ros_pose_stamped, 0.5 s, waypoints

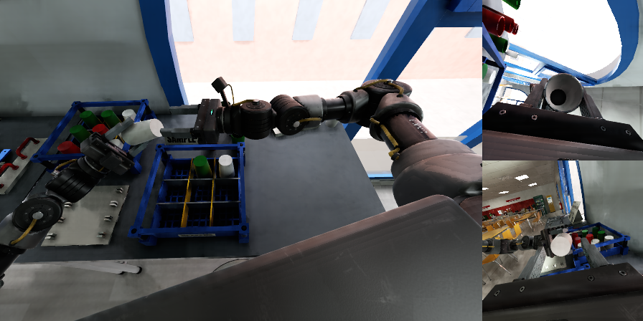R 496 42 1141, 34 94 -7, 94 -34 0, 68. L 532 135 1101, 37 -88 28, 12 35 93, 56. Base. Head -17 54. Camera 120 -22 1450, 56 -17 -81, -29 -96 0
right_pose: {position: {x: 0.4965, y: 0.0420, z: 1.1409}, orientation: {x: -0.599, y: -0.419, z: -0.560, w: 0.391}}
right_gripper: {position: 0.0685}
left_pose: {position: {x: 0.5318, y: 0.1348, z: 1.1009}, orientation: {x: 0.568, y: 0.189, z: 0.062, w: 0.798}}
left_gripper: {position: 0.0565}
base: {forward: 0.0000, left: 0.0000, turn_left: 0.000}
head: {pan: -0.299, tilt: 0.949}

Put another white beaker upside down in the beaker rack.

right_pose: {position: {x: 0.4963, y: 0.0423, z: 1.1409}, orientation: {x: -0.599, y: -0.419, z: -0.559, w: 0.391}}
left_pose: {position: {x: 0.5314, y: 0.1265, z: 1.1029}, orientation: {x: 0.552, y: 0.208, z: 0.056, w: 0.806}}
left_gripper: {position: 0.0465}
